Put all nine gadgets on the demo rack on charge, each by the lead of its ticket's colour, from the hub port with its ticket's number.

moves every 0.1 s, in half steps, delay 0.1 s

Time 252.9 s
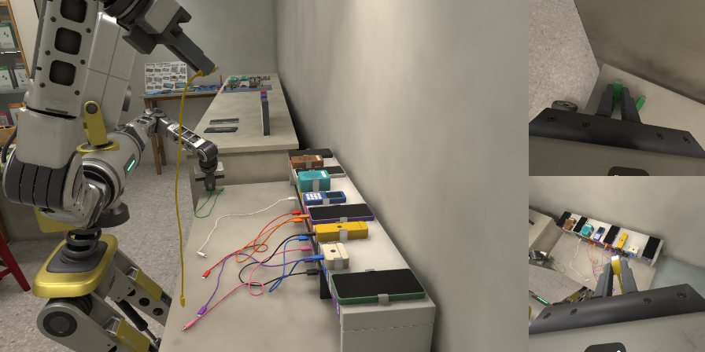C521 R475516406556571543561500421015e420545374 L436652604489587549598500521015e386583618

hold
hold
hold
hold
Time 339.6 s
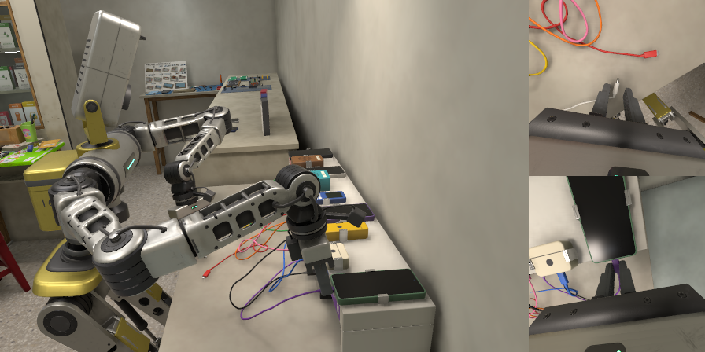C521 R520618397522598501504500400011e442582375 L445645485520597483433500426025e457574561

L499526503
L499526503
L499520503
L498512501
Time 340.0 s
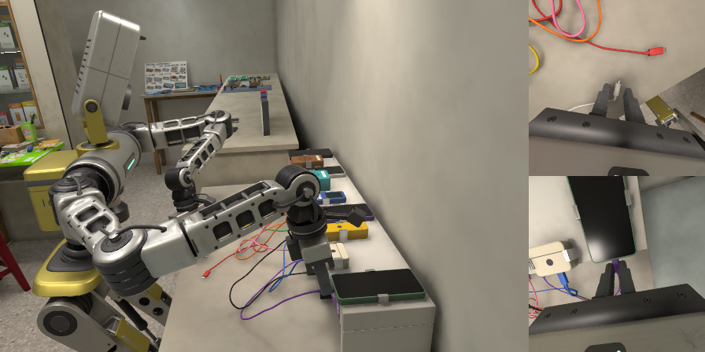C521 R520618397522598501504500400011e442582375 L445651486519597483433500426025e457578561

L498506501
L498504501498500501500
hold
hold
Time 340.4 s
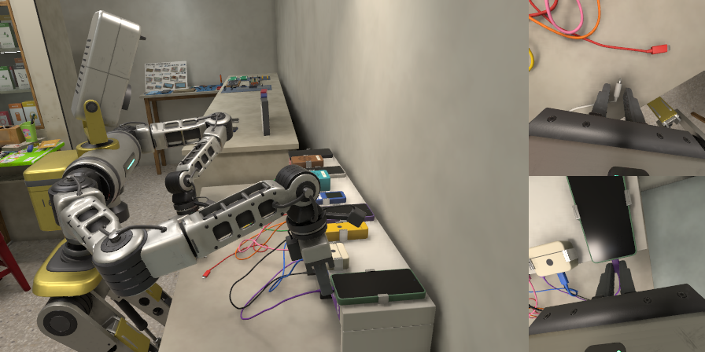C521 R520618397522598501504500400011e442582375 L445652486519597482433500425025e457579561

L500498500500500500475
hold
hold
hold
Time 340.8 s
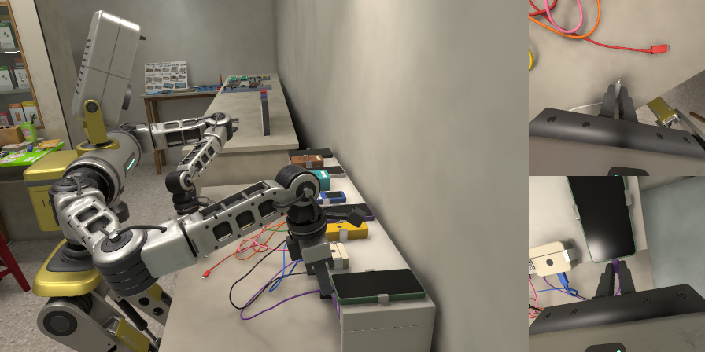C521 R520618397522598501504500400011e442582375 L445652486519597482433500426009e457578561

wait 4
R500500500500500500500
hold
hold
hold
R500500500500500500519
hold
hold
